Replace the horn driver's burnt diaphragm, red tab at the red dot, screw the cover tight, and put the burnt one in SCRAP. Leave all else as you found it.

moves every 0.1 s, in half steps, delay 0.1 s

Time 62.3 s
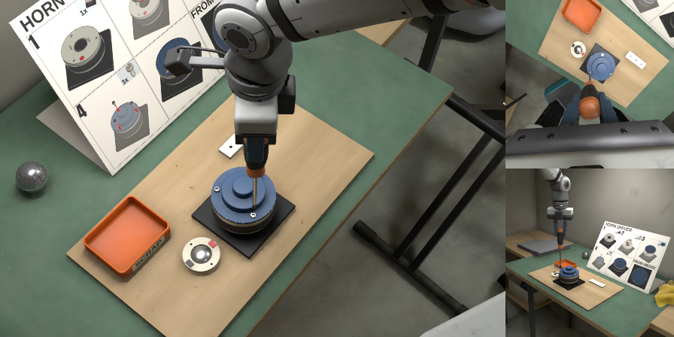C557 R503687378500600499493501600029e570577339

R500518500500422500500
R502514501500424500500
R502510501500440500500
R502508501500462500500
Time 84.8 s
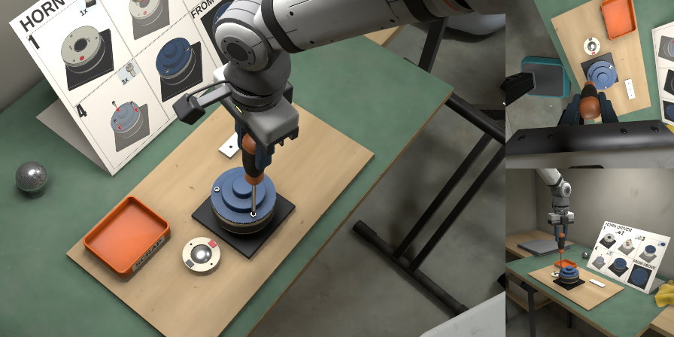C557 R503692378500600499441501581029e568578341

hold
R500506500500452500500
R502506501500402500500
R502506501500374500500
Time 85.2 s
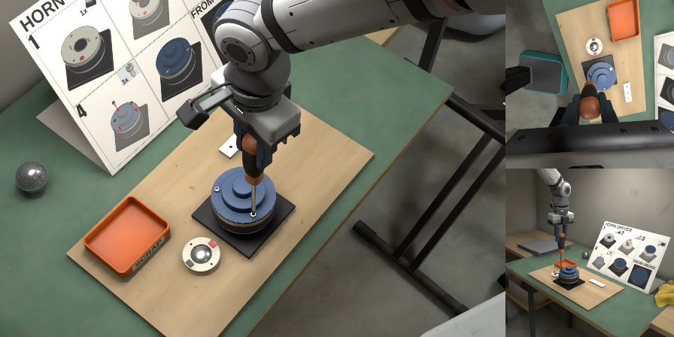C557 R503692378500600499426501568029e568578341

R502506501500374500500
R502506501501374498500
R502506501501372498500
R502506501501372498500
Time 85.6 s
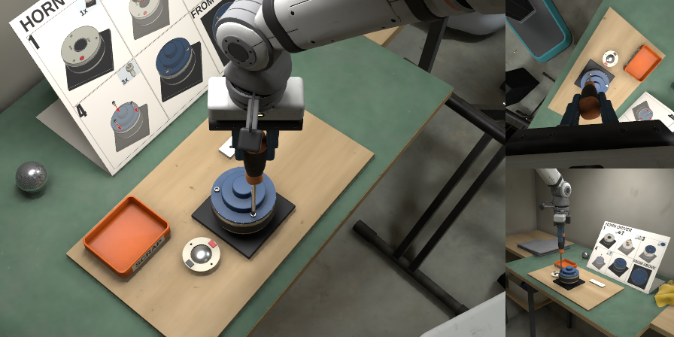C557 R503692377500600500401500488029e568578341

R501506503500372500500
R501506503501372498500
R500506500501372498500
R500506500503372499500
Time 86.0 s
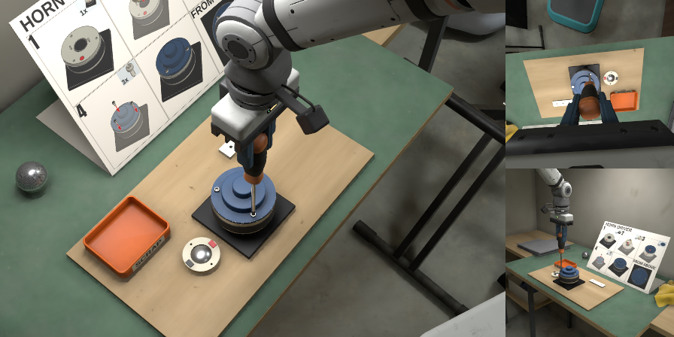C557 R503692377500600500445500416029e568578341

R500506500500372500500
R499504502500372500500
R500504500500372500500
R498504499502372501500
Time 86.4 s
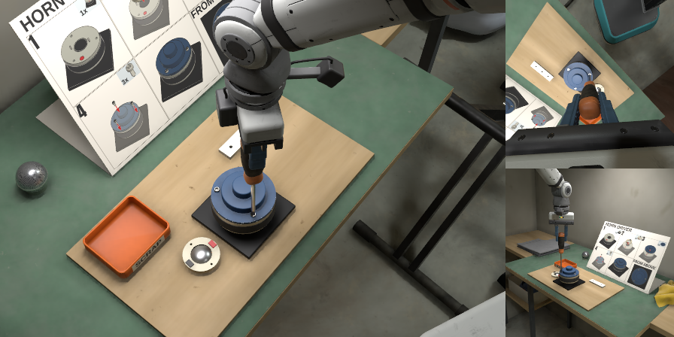C557 R504692377500600500518500402029e568578341

R499506497502372501500
R498506499500372500500
R500504500500372500500
R500506500500374500500
